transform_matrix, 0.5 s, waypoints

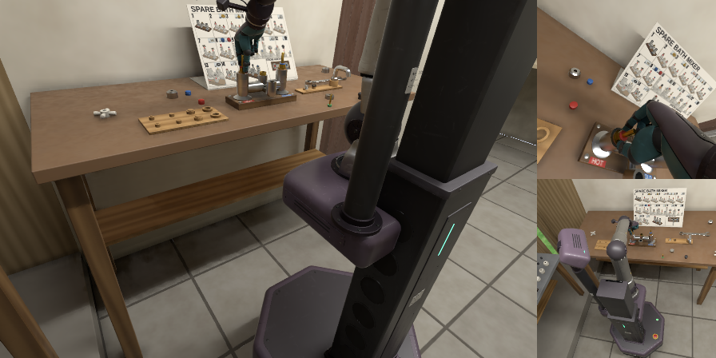R 521 50 958, 0 0 -100, 99 -16 0, 6, tips 15 31 124, 16 60 125, 7 45 70, -10 41 62, -22 41 56. Base. Camera -298 524 1151, 69 -50 -53, -56 -83 5
matrix: 0.165 0.986 -0.001 0.521 0.986 -0.165 -0.004 0.050 -0.004 -0.001 -1.000 0.958; gripper: 0.006; thumb: 0.015 0.031 0.124; index: 0.016 0.060 0.125; middle: 0.007 0.045 0.070; ring: -0.010 0.041 0.062; little: -0.022 0.041 0.056
base: 0.000 0.000 0.000

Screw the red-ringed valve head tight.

matrix: 0.174 0.985 0.000 0.521 0.985 -0.174 -0.003 0.050 -0.003 0.000 -1.000 0.959; gripper: 0.012; thumb: 0.009 0.029 0.124; index: 0.022 0.064 0.125
